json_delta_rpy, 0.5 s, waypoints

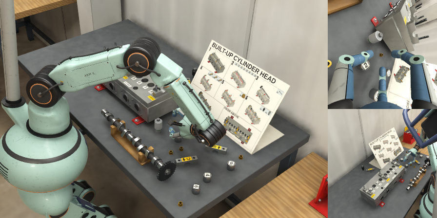R 359 -248 905, 13 87 -48, 89 11 44, 48, tips 0 -32 147, 28 16 146, -28 16 147. Base. Camera -476 -1208 1988, 49 61 -62, 79 -62 1

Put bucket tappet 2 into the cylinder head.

{"arm": {"position": {"x": -0.3, "y": -4.5, "z": -2.2}, "rotation": {"roll": -29.8, "pitch": 4.4, "yaw": 3.0}, "grip": 0.32, "thumb": {"thumb_x": 0.0, "thumb_y": 0.4, "thumb_z": 0.0}, "index": {"index_x": -0.2, "index_y": 0.3, "index_z": 0.5}, "middle": {"middle_x": 1.6, "middle_y": -1.4, "middle_z": -0.1}}}
